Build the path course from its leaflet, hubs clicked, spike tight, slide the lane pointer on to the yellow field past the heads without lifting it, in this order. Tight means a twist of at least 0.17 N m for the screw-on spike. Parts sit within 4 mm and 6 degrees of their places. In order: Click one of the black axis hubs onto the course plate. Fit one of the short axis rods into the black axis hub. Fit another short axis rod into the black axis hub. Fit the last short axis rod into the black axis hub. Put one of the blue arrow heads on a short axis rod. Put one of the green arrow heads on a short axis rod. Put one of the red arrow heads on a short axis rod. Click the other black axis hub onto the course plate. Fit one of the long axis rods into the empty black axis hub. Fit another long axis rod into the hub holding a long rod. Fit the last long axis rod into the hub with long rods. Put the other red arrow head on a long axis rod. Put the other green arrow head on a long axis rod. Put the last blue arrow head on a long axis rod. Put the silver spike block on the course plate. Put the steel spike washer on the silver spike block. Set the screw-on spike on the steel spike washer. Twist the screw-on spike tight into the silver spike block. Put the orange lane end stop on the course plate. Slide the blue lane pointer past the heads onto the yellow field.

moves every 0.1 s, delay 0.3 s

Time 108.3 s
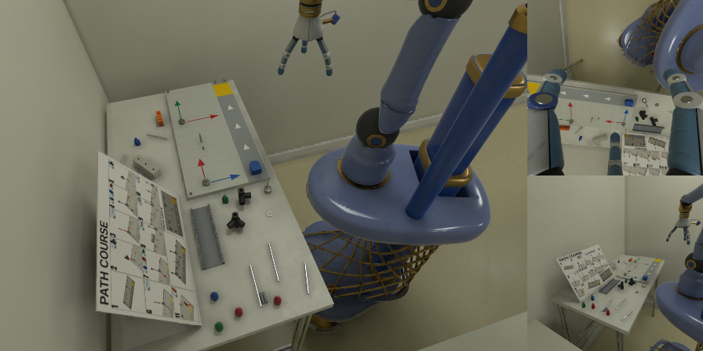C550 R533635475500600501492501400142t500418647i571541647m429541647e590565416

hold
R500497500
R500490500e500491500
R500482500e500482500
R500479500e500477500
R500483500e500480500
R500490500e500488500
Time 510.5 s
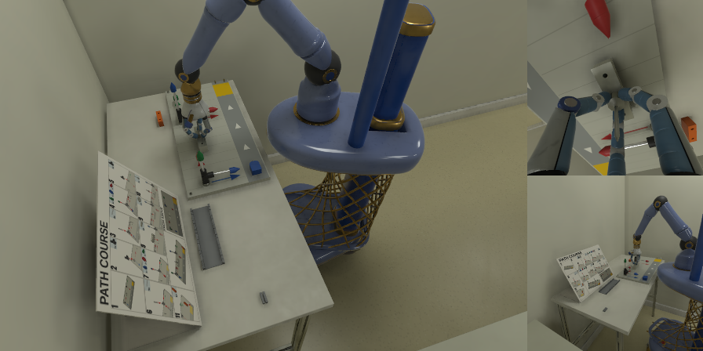C550 R444700470498600501425498566018t500484645i517504646m488513646e497575461

R499499500500528501500i463495477m524473477
R499498500500522501500
R501498501500514500500i465498479m523470477
R502498501500510500500
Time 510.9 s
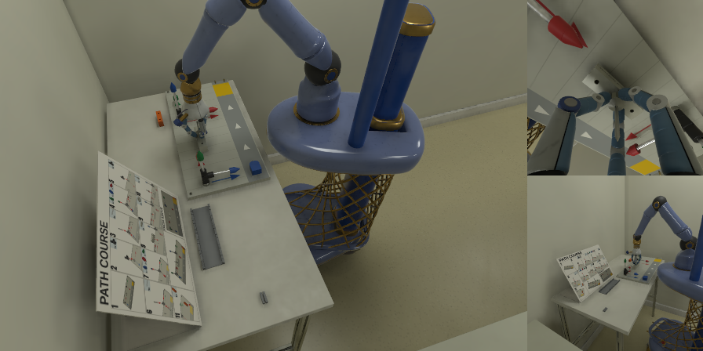C550 R443700470498600501458499591017t500485645i515503645m488514646e497575458

R502498501500510500500t501521488i466501480m522468477
R501500500500497500500t501521488i466502480m522467476
Rt501521488m521466476
R501499500
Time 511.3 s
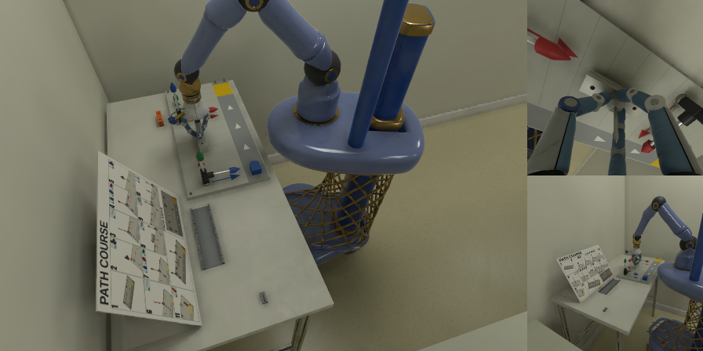C550 R443700470498600501474499597017t500485645i514502645m489515646e497576456

Rt501521487i466503480m521465475
hold
Rt501521488i467504481m521464475
R500500500500500500500
hold
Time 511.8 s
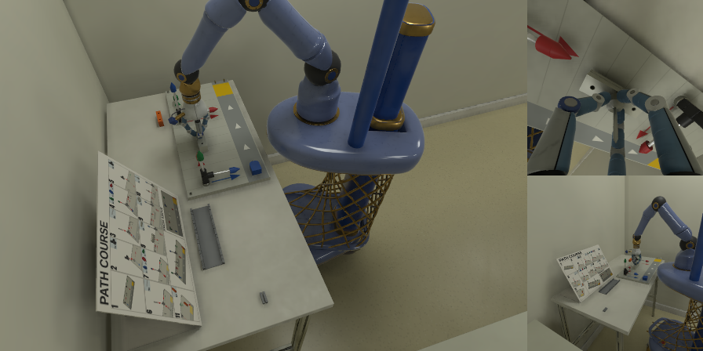C550 R443700470498600501468498595017t500485645i513504645m487514646e497576457

Rt501521488m523464474
hold
Rt501522487i470501482
R502500500t501519490i474497485m526470476
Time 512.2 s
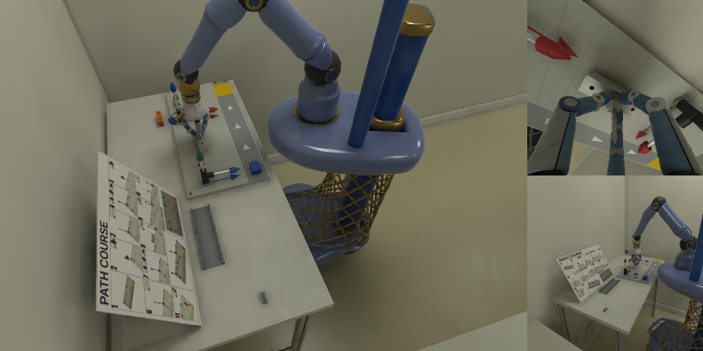C550 R442700470498600501467498594017t500484645i512507645m484513647e496576457

Rt500508496i490498495m512487492
Rt500499500i500501500m500500501
Rt500499500i500501500m499500500
R501500500t500499500i500502500m498500500
Rt500498500i500502500m497499500
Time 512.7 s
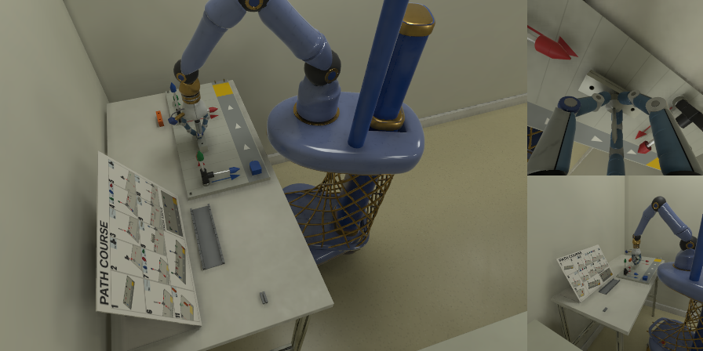C550 R443700470498600501467498594018t500484645i513506645m485514647e497576457

Rt500495500i503504500m495500500
Rt500489500i511508500m490502499
Rt500490501i513509500m492501499
Ri509505501
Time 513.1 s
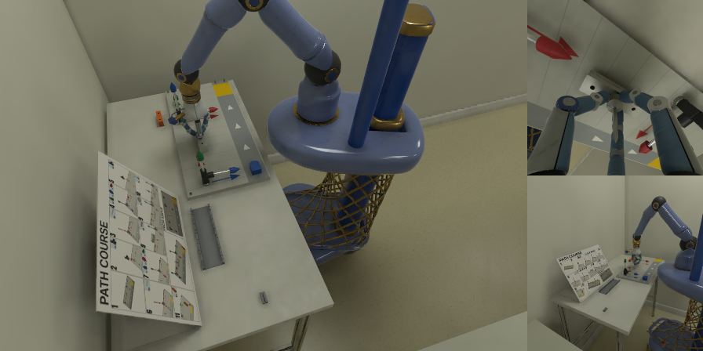C550 R443700470498600501467498595023t500481646i515508646m482515647e497576457

R500499500i503502501m499500500
R500492500
R500482500
R500472500
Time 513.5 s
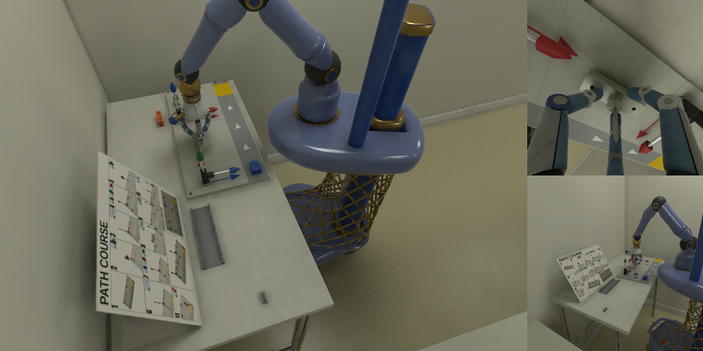C550 R443700470498600501468498595044t500471646i527515646m474516646e497576457

R500465500
R500464500
R500467500
R500479500
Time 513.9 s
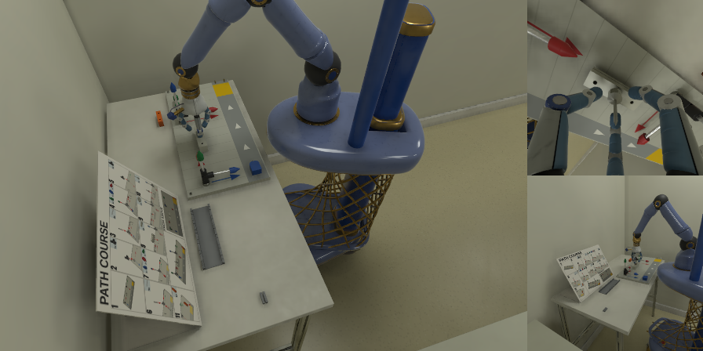C550 R443691470497600501468498595044t500471647i526515647m474516647e503571458

hold
R500499500
hold
Rt500498500i501500500m498500500
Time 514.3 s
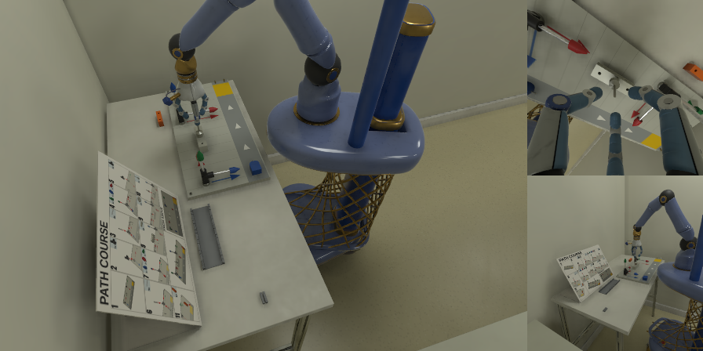C550 R443680470497600501467498595044t500471647i526515647m474516647e508567459

R500497500t500492500i506503500m494503500
R499492501t500487500i511506500m489506500
R490489510t500484500i514508500m486508500
R477488521t500483500i516509500m484509500
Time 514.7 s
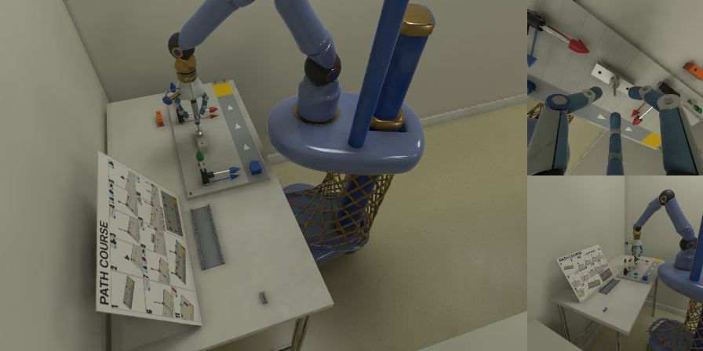C550 R443679470498600501468498595048t500468647i527516647m472516647e508567459

R465492533t500483500i516509500m484509500
R458497540t500482500i516509500m484509500
R454500544500499501500t500482500i516509500m484509500
R454500545501496501500t500485500i516510499m484509499
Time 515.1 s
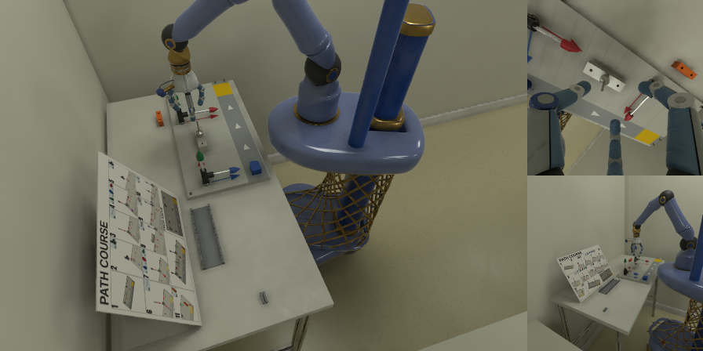C550 R435675478498600501468498595089t500447647i545526647m455526647e504570461

R454500544502489503500t500488500i513508499m487507499
R454501544503482504500t500490499
R454504544505476505500
R455507543506474505500t500498500m499501500
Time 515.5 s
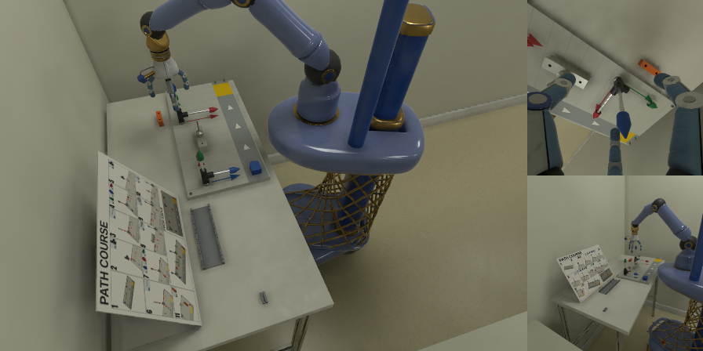C550 R416675496497600502461497592132t500426647i564537647m436537647e488581469

R457515540507475506500
R462525537507478506500
R475539524506483505500t500501500
R489548510505488504500
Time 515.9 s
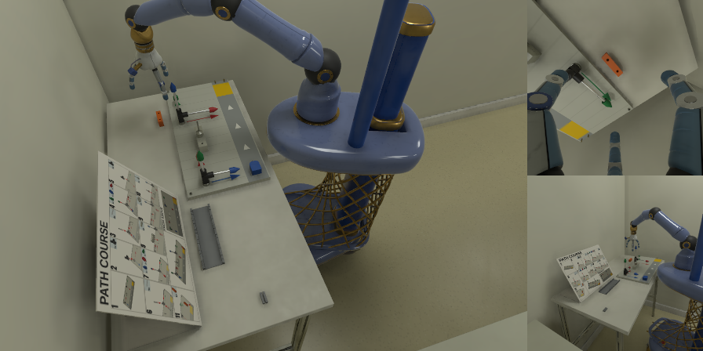C550 R398678515491599507432488573141t500421647i568539646m432539646e477595481

R498540501503494504500
R500525499
R500512499501499501500
hold
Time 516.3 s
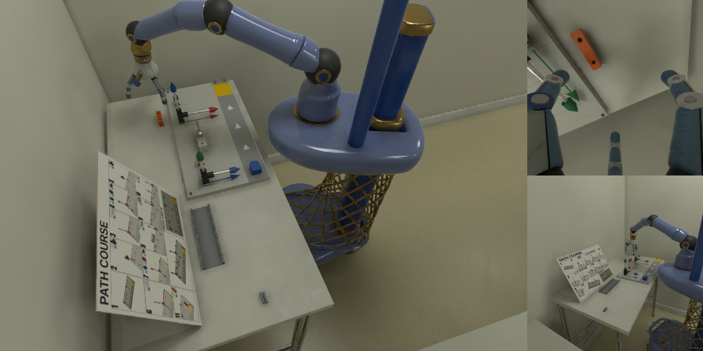C550 R391695521484598511421481558140t500422647i568539646m432539646e472605486

hold
hold
R501500500
hold
